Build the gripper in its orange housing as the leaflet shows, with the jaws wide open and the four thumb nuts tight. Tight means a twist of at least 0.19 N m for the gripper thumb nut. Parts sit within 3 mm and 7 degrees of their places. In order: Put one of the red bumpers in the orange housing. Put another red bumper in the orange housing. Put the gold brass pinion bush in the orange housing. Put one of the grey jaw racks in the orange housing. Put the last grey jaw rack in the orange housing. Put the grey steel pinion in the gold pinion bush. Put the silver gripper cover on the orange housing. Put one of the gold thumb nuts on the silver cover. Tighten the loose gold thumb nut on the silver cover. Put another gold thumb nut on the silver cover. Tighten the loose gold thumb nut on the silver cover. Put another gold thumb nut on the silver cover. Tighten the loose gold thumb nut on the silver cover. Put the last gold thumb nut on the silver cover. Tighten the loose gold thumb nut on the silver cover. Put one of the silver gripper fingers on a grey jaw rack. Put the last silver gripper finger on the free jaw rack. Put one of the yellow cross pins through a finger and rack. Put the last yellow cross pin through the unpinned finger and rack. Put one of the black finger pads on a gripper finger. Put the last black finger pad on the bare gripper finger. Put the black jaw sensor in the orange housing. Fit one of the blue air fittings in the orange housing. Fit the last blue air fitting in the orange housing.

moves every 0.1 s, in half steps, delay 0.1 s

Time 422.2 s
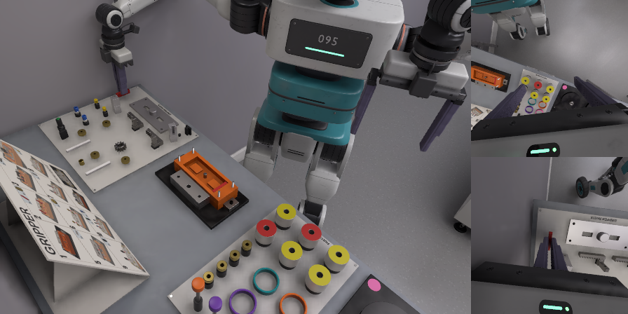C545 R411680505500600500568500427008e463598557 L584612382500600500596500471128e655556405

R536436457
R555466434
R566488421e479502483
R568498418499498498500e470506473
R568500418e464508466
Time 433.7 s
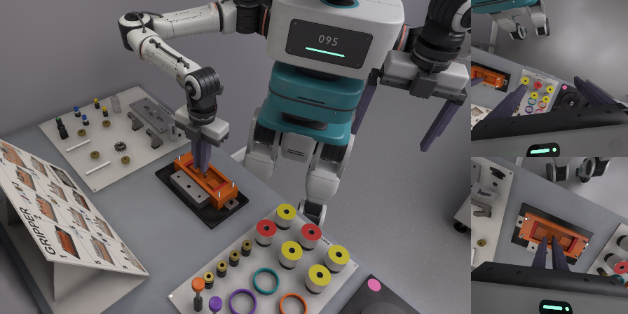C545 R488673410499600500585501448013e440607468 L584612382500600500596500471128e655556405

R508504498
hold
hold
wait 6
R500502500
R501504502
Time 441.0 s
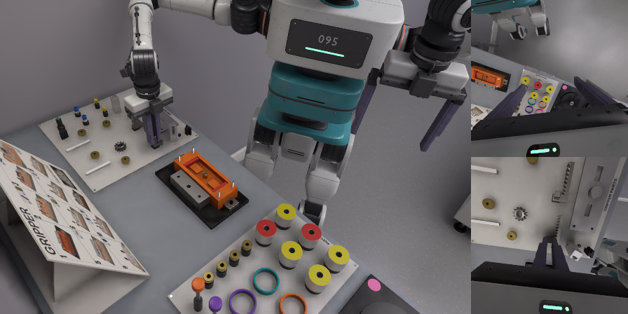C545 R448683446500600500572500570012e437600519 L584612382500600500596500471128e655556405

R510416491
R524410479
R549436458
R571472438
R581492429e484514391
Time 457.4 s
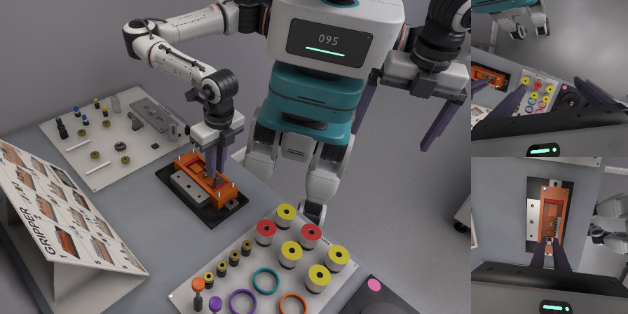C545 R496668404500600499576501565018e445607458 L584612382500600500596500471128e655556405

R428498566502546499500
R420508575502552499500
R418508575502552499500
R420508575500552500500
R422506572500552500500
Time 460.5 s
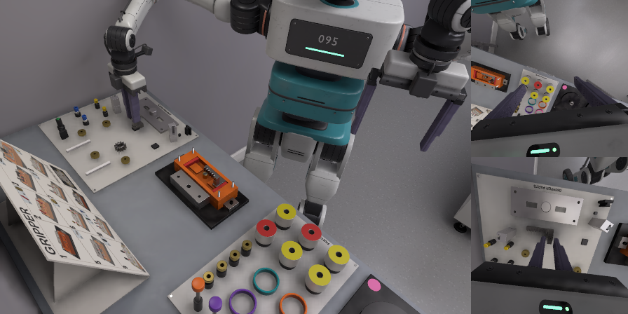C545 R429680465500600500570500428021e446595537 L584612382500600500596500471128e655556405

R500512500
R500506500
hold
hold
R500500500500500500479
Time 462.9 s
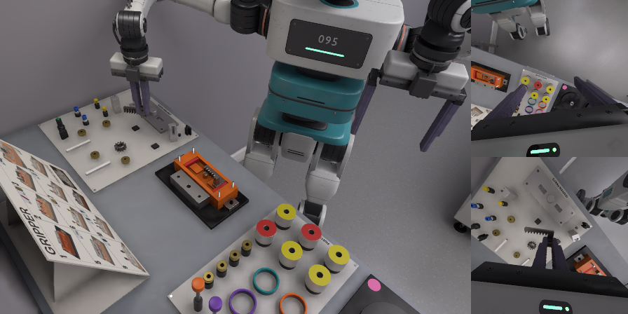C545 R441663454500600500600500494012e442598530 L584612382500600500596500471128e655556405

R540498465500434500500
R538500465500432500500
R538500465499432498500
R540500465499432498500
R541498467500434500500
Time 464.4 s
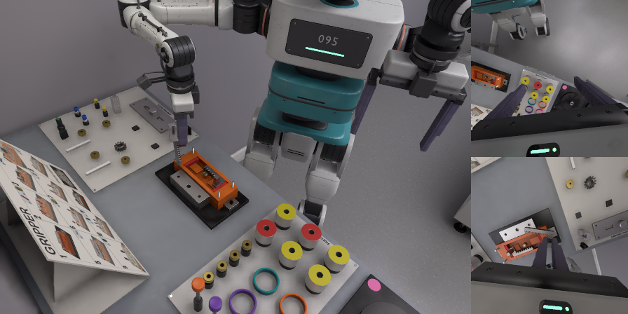C545 R474663425500600501470499595012e435603489 L584612382500600500596500471128e655556405

R530510474498438501500
R522522480500460500500
R513530488500482500500
R507526494498494501500
R505516497
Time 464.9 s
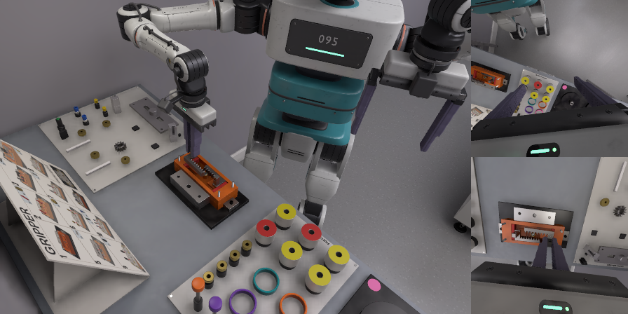C545 R481668419500600501431499573012e437606479 L584612382500600500596500471128e655556405

R504508499500498500500
hold
hold
hold
R499498498
hold
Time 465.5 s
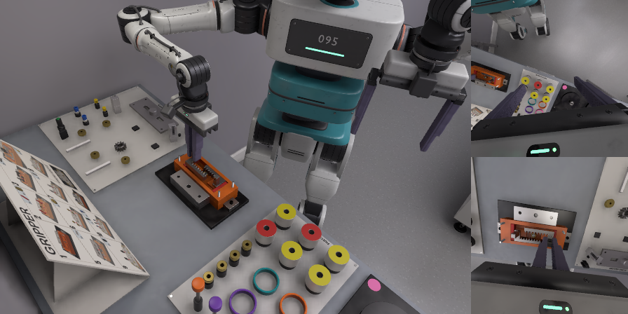C545 R481670419500600501430499572012e437607478 L584612382500600500596500471128e655556405

hold
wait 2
R502500499e498490501
R502502499e500496500
R502506499e500502500
R500510500
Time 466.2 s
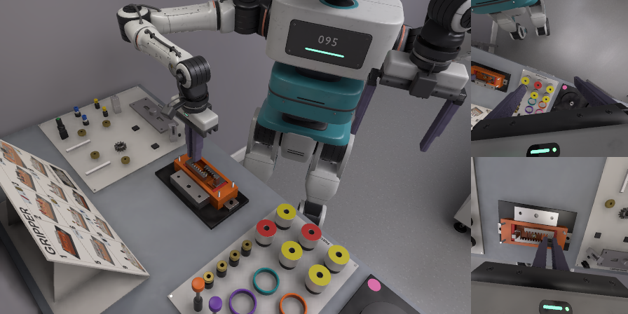C545 R482670418500600501430499572012e437606478 L584612382500600500596500471128e655556405

R500510500
R499508498
R498510501
R498512499
R500512500
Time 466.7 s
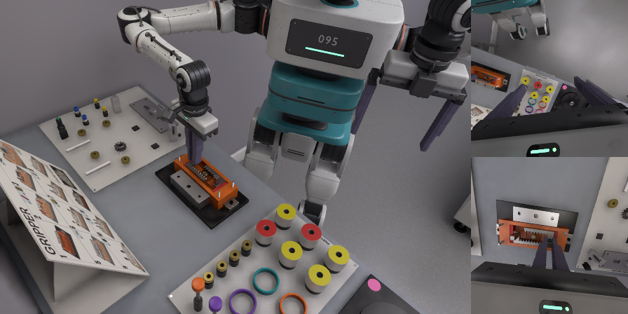C545 R482673418500600501430499572012e437607478 L584612382500600500596500471128e655556405

R500510500498500501500
hold
R499502502
hold
hold
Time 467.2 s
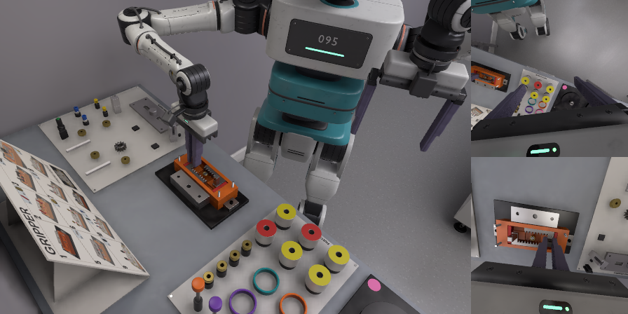C545 R481675418500600500430500572012e437608479 L584612382500600500596500471128e655556405

hold
R500500500500500500510
R500500500500500500506
hold
hold
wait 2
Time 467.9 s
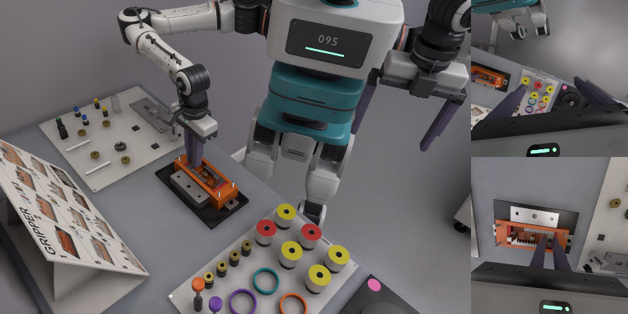C545 R481676418500600500430500572018e437608479 L584612382500600500596500471128e655556405

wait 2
R500480500
R496460501500500500525
R478460510500504500500
R453470518500508500500
R427484529502512499500
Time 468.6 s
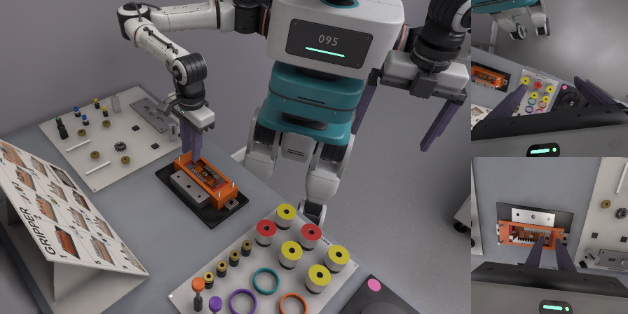C545 R478669420500600500432500573041e436606481 L584612382500600500596500471128e655556405

R408496534500516500500
R400500538500518500500
R399500539500518500500
R399500539500518500500
R399500539501518502500
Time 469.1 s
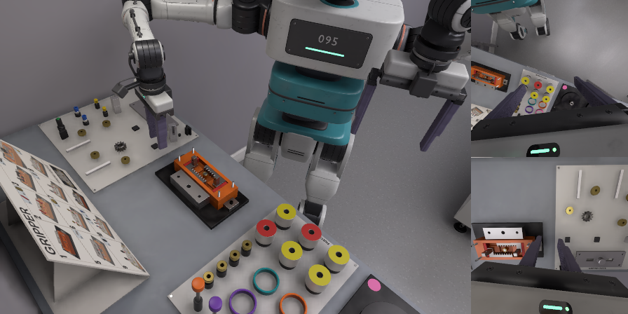C545 R453667430500600500444500583043e434603501 L584612382500600500596500471128e655556405

R399502539501518502500
R402506538500518500500
R412526533500516500500
R427550527501514502500
R457556517
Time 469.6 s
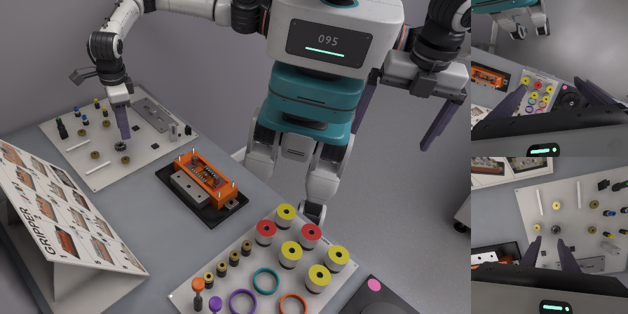C545 R427671440501600500458500591043e436600514 L584612382500600500596500471128e655556405

R485548506
R496534501
R498520499
R499512498
hold
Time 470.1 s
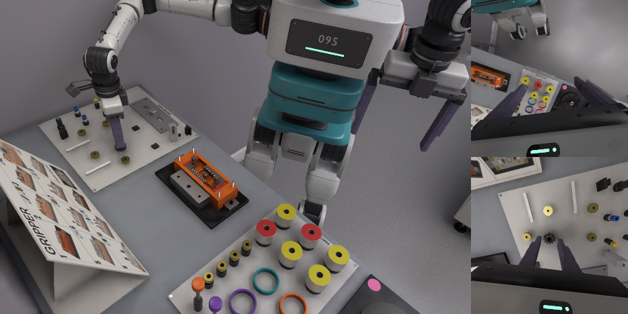C545 R423681441500600500459500591043e436601514 L584612382500600500596500471128e655556405

hold
hold
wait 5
R501514502
R501526502
R500522500
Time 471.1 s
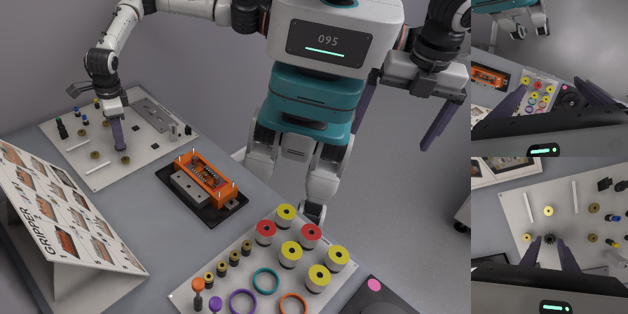C545 R423683441500600500459500591043e436601514 L584612382500600500596500471128e655556405

R499512498
R500506500
hold
hold
R500500500500500500460
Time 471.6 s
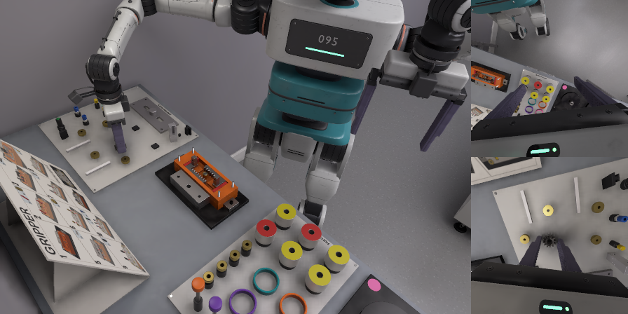C545 R423686441500600500459500591043e436602513 L584612382500600500596500471128e655556405

R499500498500500500460
R499500498500500500460
R500500500500500500467
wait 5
R500472500
R500440500
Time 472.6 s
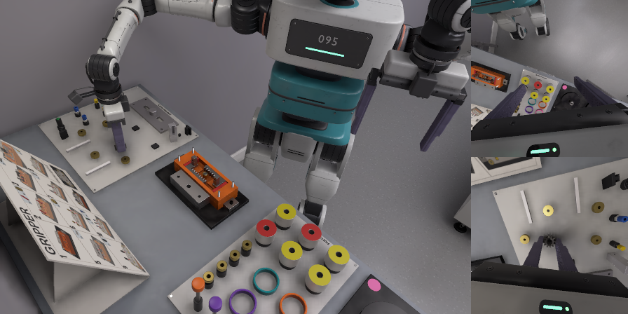C545 R423686441500600500459500591033e436602513 L584612382500600500596500471128e655556405

R507414496
R518406491500502500500
R546426480500508500500
R576456466502516499500
R594482457502518499500
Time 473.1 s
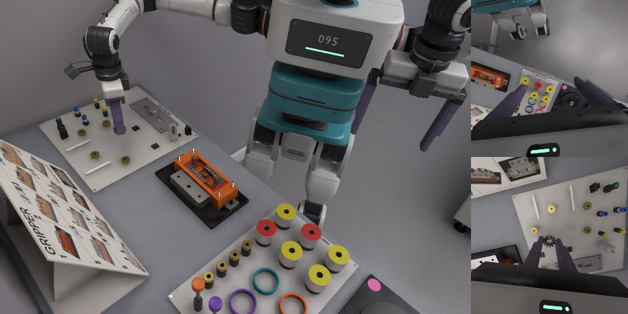C545 R428666439500600499462500593033e436600514 L584612382500600500596500471128e655556405

R599496453499518498500e492504446 Le500500500
R599500453499518498500
R599498453499518498500
R600502455501518498500
R600500455499518498500
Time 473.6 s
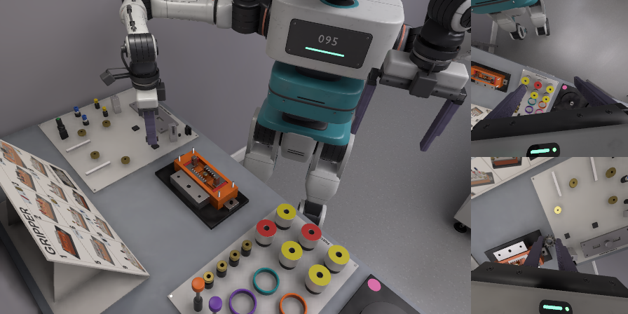C545 R454663427499600500478500598033e434602499 L584612382500600500596500471128e655556405

R599500453499518498500
R599502453499520498500
R596510456499520498500e522506411
R589520460500518500500
R559532472500512500500
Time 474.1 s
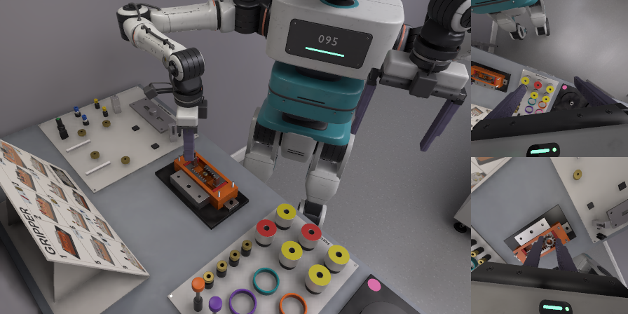C545 R481665414500600500496500600033e438605475 L584612382500600500596500471128e655556405

R528540487
R507532496
R504520499
hold
R502504499
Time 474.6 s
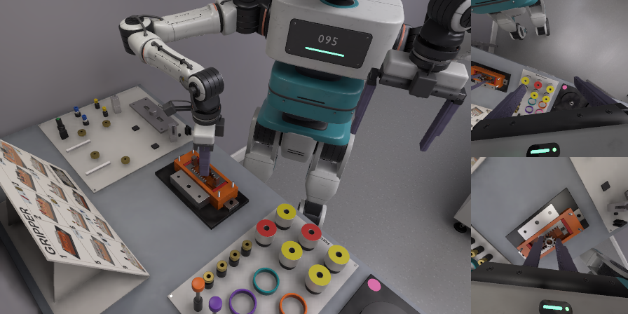C545 R490673410500600500502500600033e441609467 L584612382500600500596500471128e655556405

hold
hold
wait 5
R500502500500502500500
R500504500500504500500
R498506501500504500500
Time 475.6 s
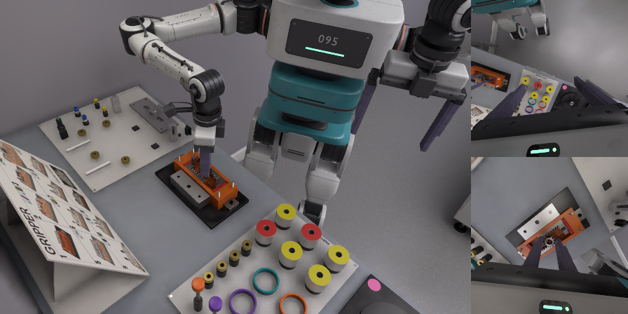C545 R490673410500600500502500600033e441609467 L584612382500600500596500471128e655556405

R500508500
R500508500
R500508500
R500510500
R500510500
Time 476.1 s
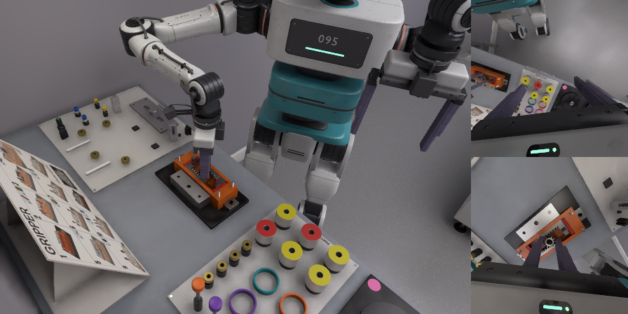C545 R490675410500600501504499600033e441610467 L584612382500600500596500471128e655556405

R500506500
hold
hold
R500500500500500500510
R500500500500500500508
hold
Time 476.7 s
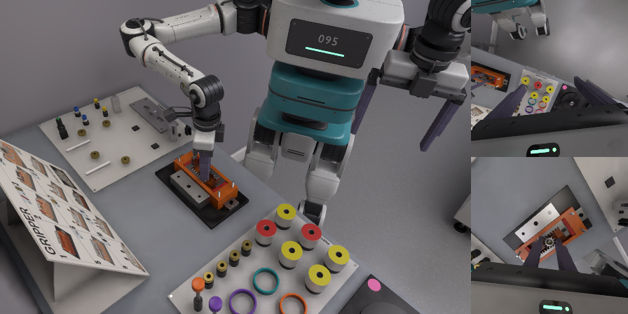C545 R490677410500600500504500600033e441610467 L584612382500600500596500471128e655556405

hold
hold
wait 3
R500478500
R499458502500500500494
R491456515498502501500
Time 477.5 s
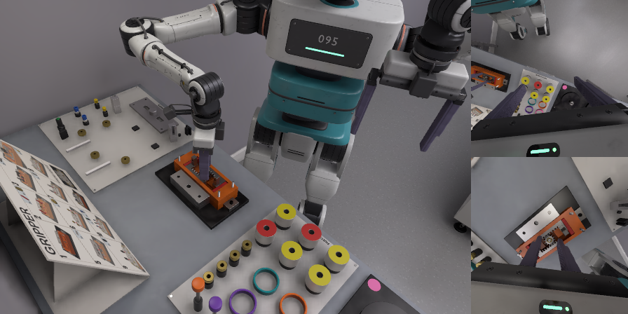C545 R490674410500600500504500600041e441610467 L584612382500600500596500471128e655556405

R479464532500504500500
R459480558500506500500
R445492581500506500500
R439500590502508499500
R439502592502510499500
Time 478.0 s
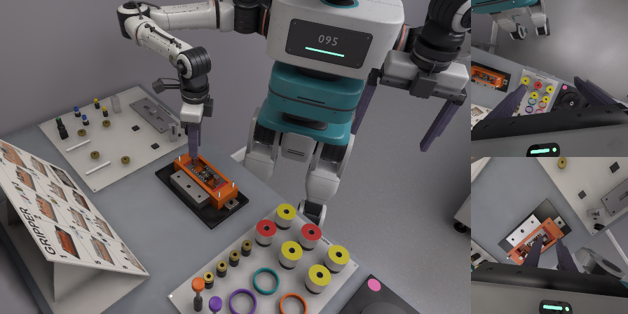C545 R480667425500600499508501600035e436606482 L584612382500600500596500471128e655556405

R439500592502510499500
R437500593502508499500
R437500593502508499500
R439500592501508502500
R439500592501508502500e547478618
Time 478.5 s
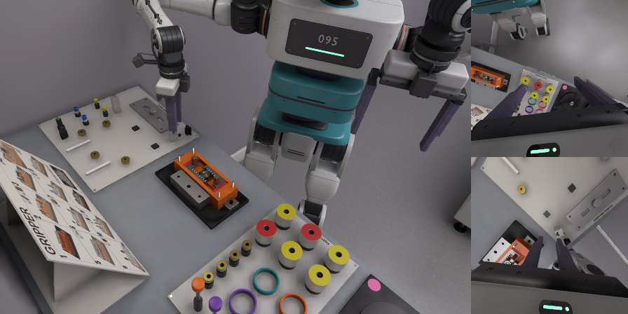C545 R463667450501600499517500599035e437599518 L584612382500600500596500471128e655556405

R439500592502508499500
R437500591502510499500
R437504591502510501500
R442518585501508502500
R450536577500508500500e553492552
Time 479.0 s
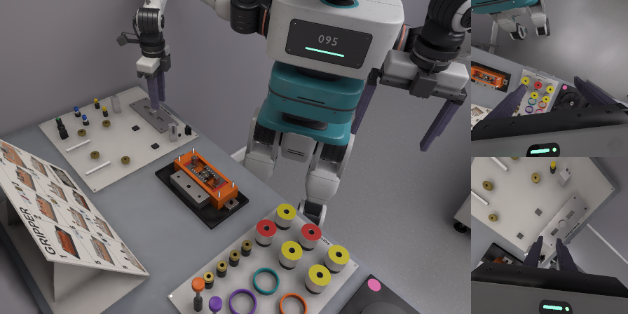C545 R447668475500600500525500597035e453593547 L584612382500600500596500471128e655556405

R468544550e527502524
R485544521
R495534505
R499520502
R498510501
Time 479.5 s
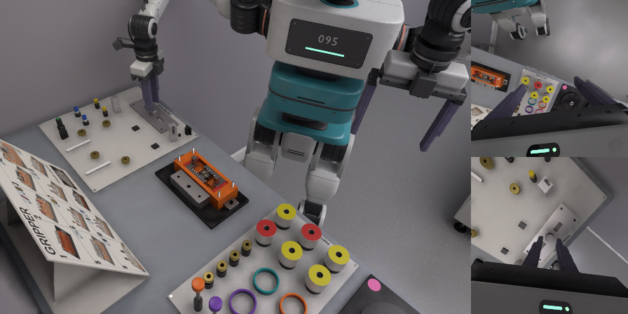C545 R441679484501600499528500596035e460592554 L584612382500600500596500471128e655556405

R498504501
R500502500
hold
hold
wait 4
R500518500
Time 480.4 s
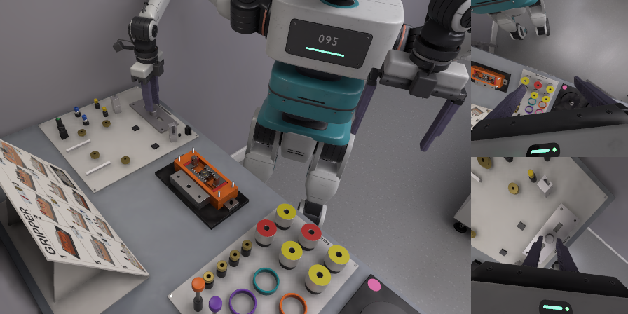C545 R441679484500600500528500596035e460591554 L584612382500600500596500471128e655556405

R498536501
R498534501
R500520500
R500508500
hold
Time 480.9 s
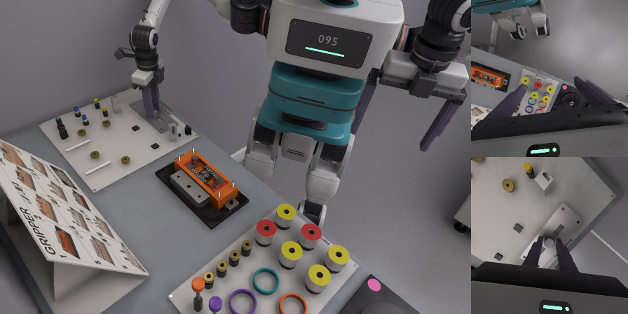C545 R441686484501600500527500596035e458592552 L584612382500600500596500471128e655556405

R500500500
R500500500501500502465
hold
hold
hold
hold
